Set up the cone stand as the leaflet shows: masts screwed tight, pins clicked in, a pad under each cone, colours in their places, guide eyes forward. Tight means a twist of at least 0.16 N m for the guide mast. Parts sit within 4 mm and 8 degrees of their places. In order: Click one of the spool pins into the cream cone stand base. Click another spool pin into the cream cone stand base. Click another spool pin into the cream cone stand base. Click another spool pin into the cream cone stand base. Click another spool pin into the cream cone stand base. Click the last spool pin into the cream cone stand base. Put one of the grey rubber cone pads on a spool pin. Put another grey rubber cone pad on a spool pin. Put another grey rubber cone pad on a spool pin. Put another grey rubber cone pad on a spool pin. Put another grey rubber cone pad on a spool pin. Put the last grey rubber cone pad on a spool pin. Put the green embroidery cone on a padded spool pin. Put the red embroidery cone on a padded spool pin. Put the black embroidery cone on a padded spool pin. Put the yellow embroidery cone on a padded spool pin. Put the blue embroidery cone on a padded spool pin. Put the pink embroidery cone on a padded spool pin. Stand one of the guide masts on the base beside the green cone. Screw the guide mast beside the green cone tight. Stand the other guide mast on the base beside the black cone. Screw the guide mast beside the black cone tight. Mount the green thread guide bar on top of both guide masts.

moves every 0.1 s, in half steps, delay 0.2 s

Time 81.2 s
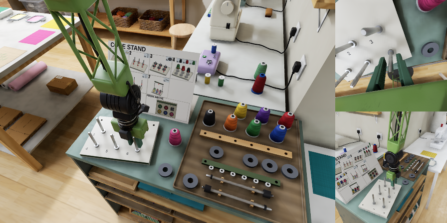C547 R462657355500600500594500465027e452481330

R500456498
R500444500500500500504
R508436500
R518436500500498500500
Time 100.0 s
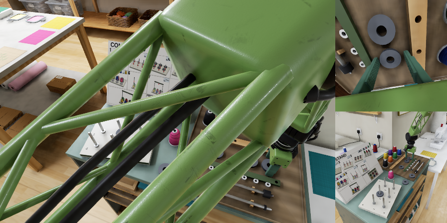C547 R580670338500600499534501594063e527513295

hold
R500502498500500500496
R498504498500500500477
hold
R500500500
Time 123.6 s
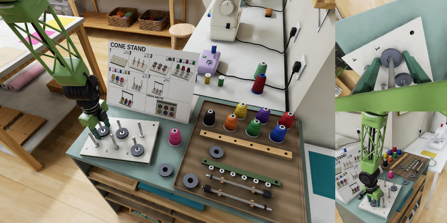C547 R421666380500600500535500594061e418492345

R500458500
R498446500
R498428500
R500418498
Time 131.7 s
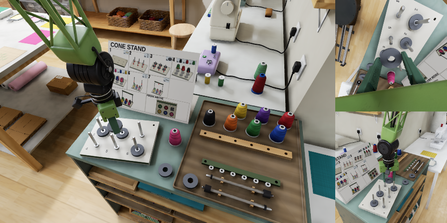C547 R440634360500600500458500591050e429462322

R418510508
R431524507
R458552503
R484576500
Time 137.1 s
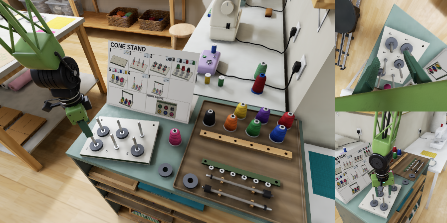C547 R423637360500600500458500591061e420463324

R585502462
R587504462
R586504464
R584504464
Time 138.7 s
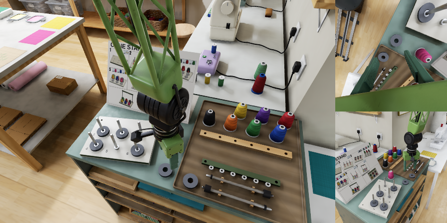C547 R496639329500600500458500591068e479466302

R545548482
R520574494
R504588501
R500584500
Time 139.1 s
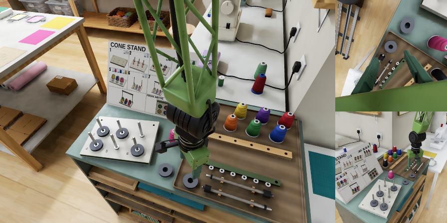C547 R509649324499600500458500591065e490474302

R498574500
R500564500
R500548502
R500534500
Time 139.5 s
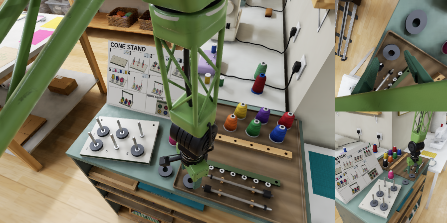C547 R509664325499600500458500591065e496488309

R500516502
R500512502
hold
R500512502
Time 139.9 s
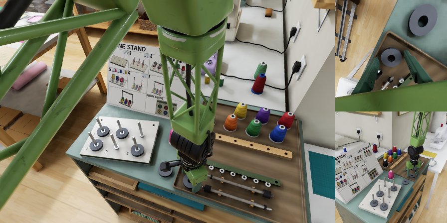C547 R509669325500600499458501591064e497491310

R500514502502500500495
R500518502
R497520503504500501477
R496520507
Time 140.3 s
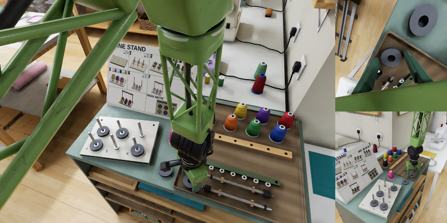C547 R509669324500600498458502591060e497492310

hold
hold
hold
hold
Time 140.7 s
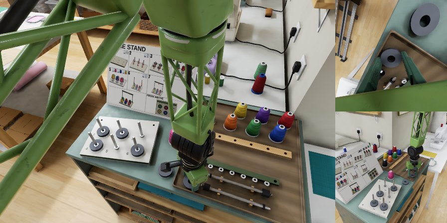C547 R509669324499600498458501591050e498492310

R501506504
R502496502
R501494504
R501494504
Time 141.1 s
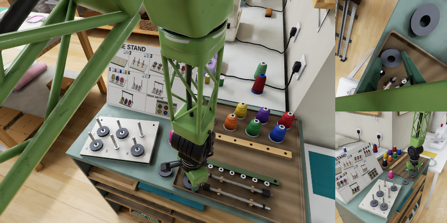C547 R509669324500600499458500591050e498492310

R500496508
R497498514
R496500518
R496502518500500500515
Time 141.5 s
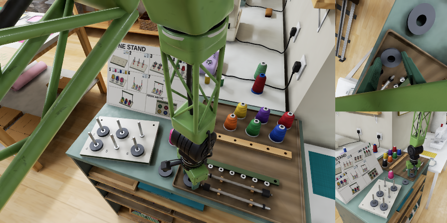C547 R509668326499600500458500591050e497491310

R497502512500500500508
R499502504
hold
hold
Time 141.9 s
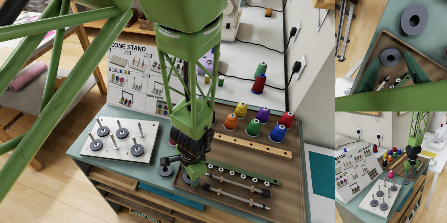C547 R508668329499600500458500591059e496491312

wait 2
R500504500
R500508498500500500504
R500510500
R500508500
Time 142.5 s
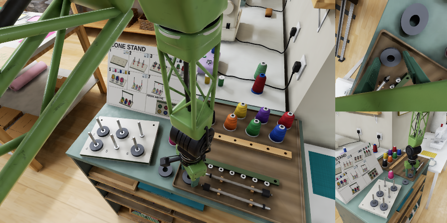C547 R508669328499600500458500591059e496492312

hold
R500502500500500500504
R500500500500500500497
hold
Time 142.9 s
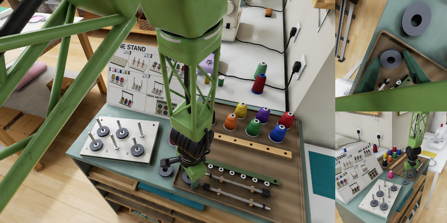C547 R508670328499600500458500591063e496493312

hold
hold
hold
R500500500500500500481
hold
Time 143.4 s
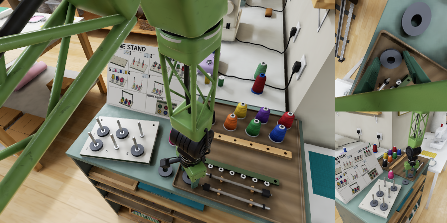C547 R508670328499600500458500591060e496493312

hold
hold
hold
hold
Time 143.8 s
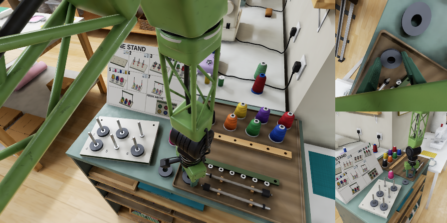C547 R508670328499600500458500591051e496493312

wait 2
R500490500
R500478500
R500462500
R500450500
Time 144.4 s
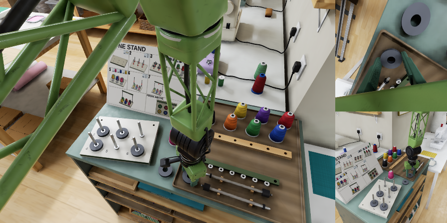C547 R508667328500600500458500591050e496491311

R500436502
R498426502
R500418502
R498414502
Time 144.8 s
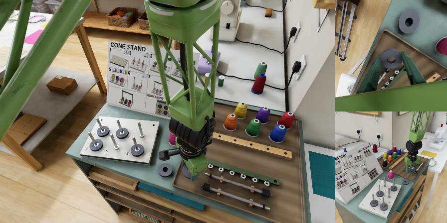C547 R508655329500600500458500591050e491480306

R491420504
R477434509
R455462518
R434484528
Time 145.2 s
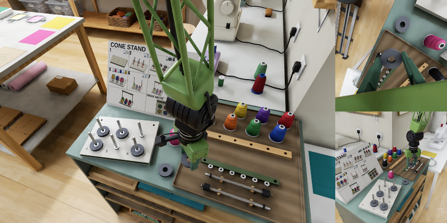C547 R505637330500600500458500591050e483466299

R423496532
R419496533
R417496532
R416496534
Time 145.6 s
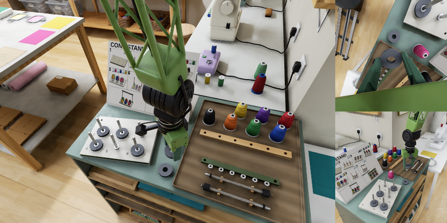C547 R488636337500600500458500591050e471463305

R418498535
R417498532
R416498534
R418498537500500500500
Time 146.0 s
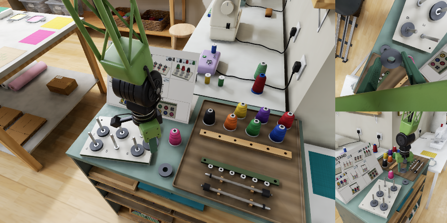C547 R471635344500600500458500591050e458462311

R417496539
R417494539
R417494539
R418498535
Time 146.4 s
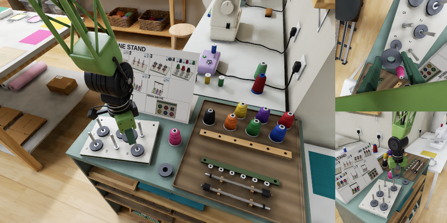C547 R453634352500600500458500591050e443461317

R428512529
R443526524
R468554515
R488576508
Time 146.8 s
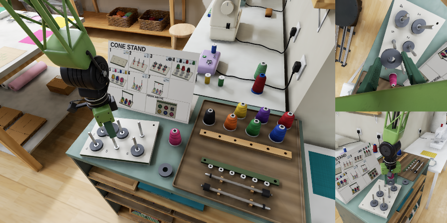C547 R440637358500600500458500591050e432464322

R500584502
R502576500
R502564498
R502556498
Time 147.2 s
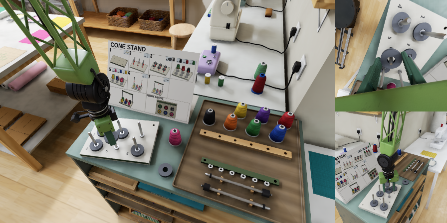C547 R438653358500600499458500591050e433477333

R500542498
R500528500
R500514502
hold
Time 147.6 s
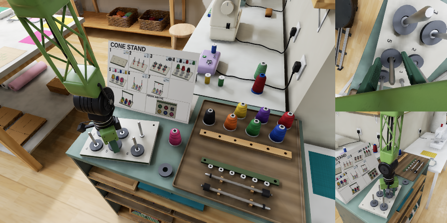C547 R439663358500600500458500591050e435485338

hold
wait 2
R502502498
hold
hold
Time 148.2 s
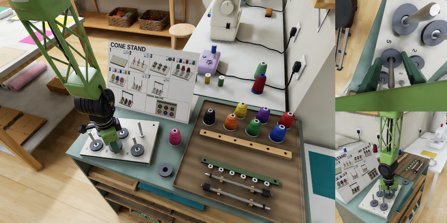C547 R439663358500600500458500591050e435486339

R500502500
R500504500
R502508500
R500508500
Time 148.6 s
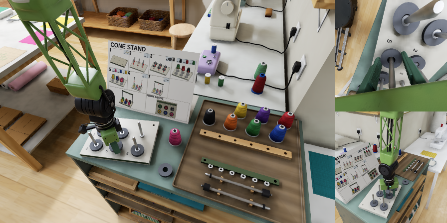C547 R439664358500600500458500591050e435487339

R500508500
R498506500
R500506500
R500506500
